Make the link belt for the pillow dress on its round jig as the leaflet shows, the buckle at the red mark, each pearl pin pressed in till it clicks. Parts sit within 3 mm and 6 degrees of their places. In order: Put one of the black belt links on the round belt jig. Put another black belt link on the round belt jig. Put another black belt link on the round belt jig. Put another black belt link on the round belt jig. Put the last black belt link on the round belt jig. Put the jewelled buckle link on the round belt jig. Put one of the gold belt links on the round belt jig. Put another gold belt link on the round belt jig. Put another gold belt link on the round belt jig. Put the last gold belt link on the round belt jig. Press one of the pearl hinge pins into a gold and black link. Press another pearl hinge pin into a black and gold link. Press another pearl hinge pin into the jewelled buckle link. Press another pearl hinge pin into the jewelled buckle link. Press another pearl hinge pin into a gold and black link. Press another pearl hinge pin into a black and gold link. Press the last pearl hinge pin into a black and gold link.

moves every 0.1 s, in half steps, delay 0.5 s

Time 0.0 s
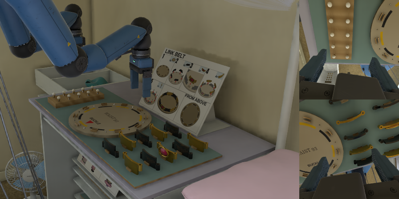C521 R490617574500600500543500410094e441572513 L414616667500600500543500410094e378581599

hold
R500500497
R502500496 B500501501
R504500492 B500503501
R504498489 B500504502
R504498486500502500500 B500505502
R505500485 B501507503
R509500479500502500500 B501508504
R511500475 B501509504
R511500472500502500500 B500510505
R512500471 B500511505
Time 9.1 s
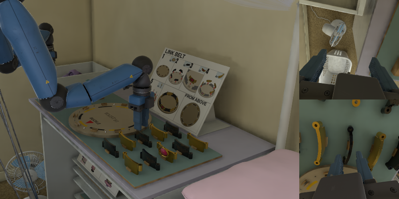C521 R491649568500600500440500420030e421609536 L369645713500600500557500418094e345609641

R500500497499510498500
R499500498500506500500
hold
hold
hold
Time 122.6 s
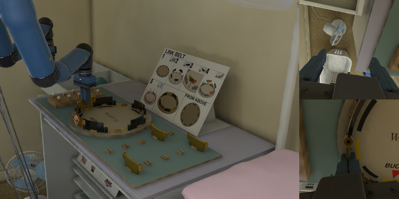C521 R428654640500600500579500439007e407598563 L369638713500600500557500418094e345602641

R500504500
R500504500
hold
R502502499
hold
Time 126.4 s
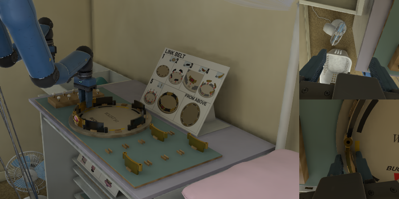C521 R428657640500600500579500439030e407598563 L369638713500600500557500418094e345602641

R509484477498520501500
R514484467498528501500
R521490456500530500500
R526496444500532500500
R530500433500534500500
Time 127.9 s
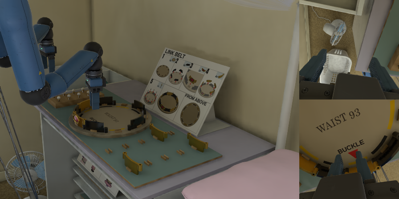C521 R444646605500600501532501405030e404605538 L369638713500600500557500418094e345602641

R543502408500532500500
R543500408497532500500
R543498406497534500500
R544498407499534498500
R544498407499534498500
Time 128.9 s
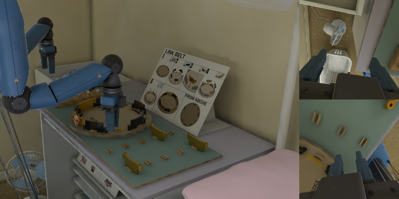C521 R467646554500600501467501405030e395607525 L369638713500600500557500418094e345602641

R528510440497534500500
R522512452497532500500
R517514462499528498500
R514514473500522500500
R508510485500514500500
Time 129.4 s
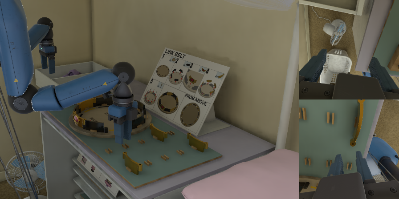C521 R478646530500600501439501421030e401607525 L369638713500600500557500418094e345602641

R503506495
R500504497
hold
hold
hold
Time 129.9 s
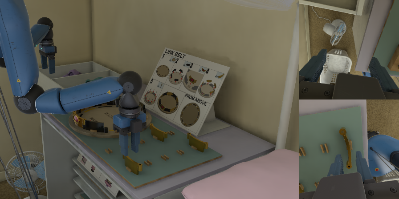C521 R483649518500600501419500441030e406606524 L369638713500600500557500418094e345602641

R500506500
R499514498
R499522498
R500528500
R500528500
R500524500
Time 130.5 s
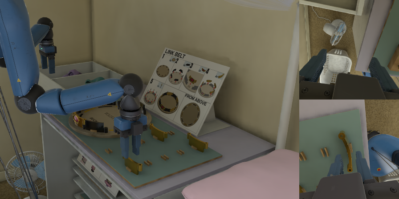C521 R484650517500600500418500443030e406606524 L369638713500600500557500418094e345602641

R500518500
R500514500
hold
hold
R500498500500500500470
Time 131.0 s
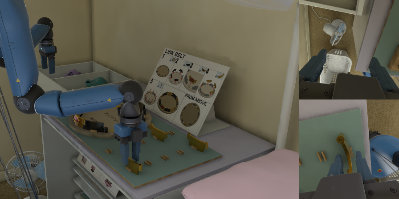C521 R483657517500600500418500443030e405606524 L369638713500600500557500418094e345602641

hold
hold
hold
hold
hold
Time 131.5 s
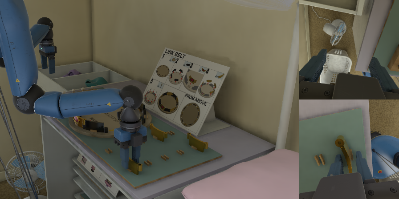C521 R483660517500600500418500443030e404606524 L369638713500600500557500418094e345602641

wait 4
R499490498
R499480498
R497468500
R497460500
R500456500
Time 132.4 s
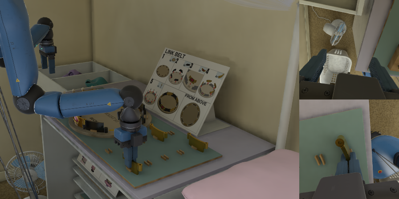C521 R483660517500600500418500443007e404606524 L369638713500600500557500418094e345602641

R501458502
R500468506500492500500
R499476514500484500500
R493480529500474500500
R489482543500466500500
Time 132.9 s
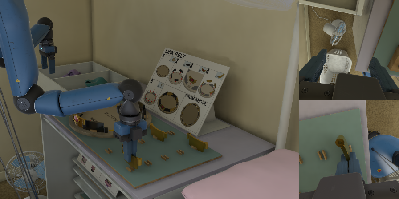C521 R483653517500600500418500443007e405606524 L369638713500600500557500418094e345602641

R485490557500464500500
R485496568500464500500
R483498575501464502500
R482498578501464502500
R482498578500464500500
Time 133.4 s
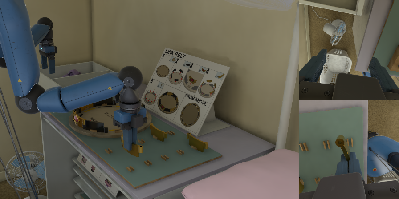C521 R483645520500600500425500434007e406606525 L369638713500600500557500418094e345602641

R481500576502464499500
R479500578503464500500
R479500578501464502500
R481500579501464502500
R482500581501464502500
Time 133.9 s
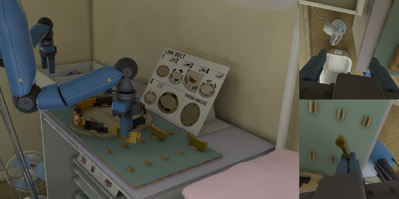C521 R478643539500600500452500412007e403606526 L369638713500600500557500418094e345602641

R484500577500464500500
R483502572502464499500
R485504563503464500500
R490504550501466502500
R494504534500472500500
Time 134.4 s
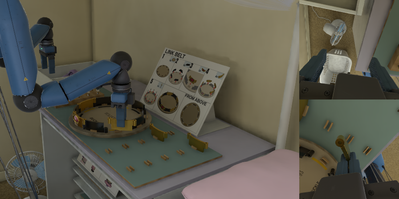C521 R473643560500600500485500401007e404606528 L369638713500600500557500418094e345602641

R496504520500480500500
R499512508501490502500
R500522503
R500524500502500499500
R499518498
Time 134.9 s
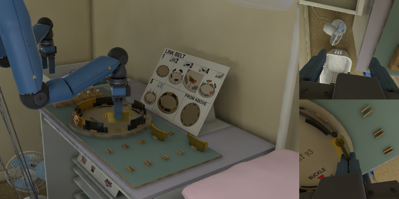C521 R469644579500600500519500402007e407606533 L369638713500600500557500418094e345602641

hold
R502502499
hold
R500498500
hold
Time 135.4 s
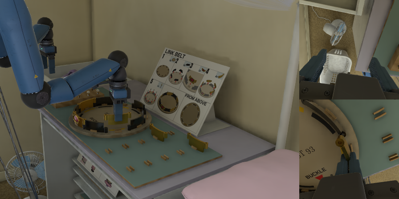C521 R469649582500600500528500404007e407606534 L369638713500600500557500418094e345602641

R500500500
R500504500500498500500
R499506498
R499508498
R500508500
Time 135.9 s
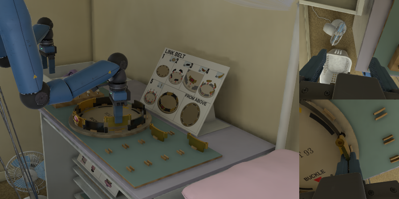C521 R469650581500600500528500404007e407606533 L369638713500600500557500418094e345602641

R500508500
R500508500
R500508500
R500506500
R499504498
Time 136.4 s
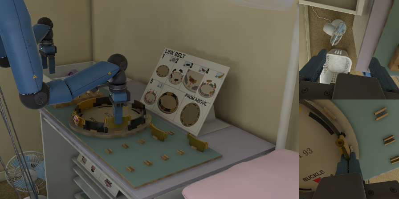C521 R468651581500600500529500404007e406606533 L369638713500600500557500418094e345602641

hold
hold
hold
R500500500
R501502502
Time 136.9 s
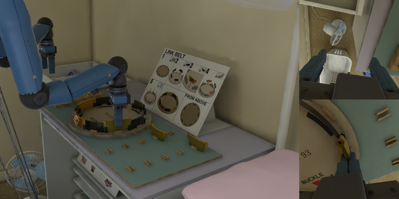C521 R469653581500600500529500404007e406606533 L369638713500600500557500418094e345602641

hold
R500502500
hold
R499504498
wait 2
R500500500
